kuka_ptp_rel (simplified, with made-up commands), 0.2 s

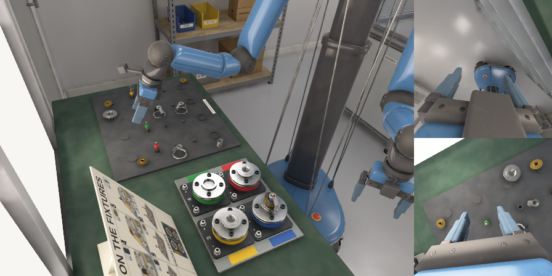R joints 29 18 97 -9 -92 -159, 535 -505 92, 26 -32 -91, -78 -62 0, 63. L joints 4 9 105 0 -114 -4, 477 240 46, 0 0 -100, 0 -100 0, 94. Torso joints 725. Base. Camera 1133 81 704, -66 -36 -66, -49 87 2

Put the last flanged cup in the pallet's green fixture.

R: PTP_REL {A1 5.16, A2 4.01, A3 -6.35, A4 0.82, A5 2.85, A6 -2.08}
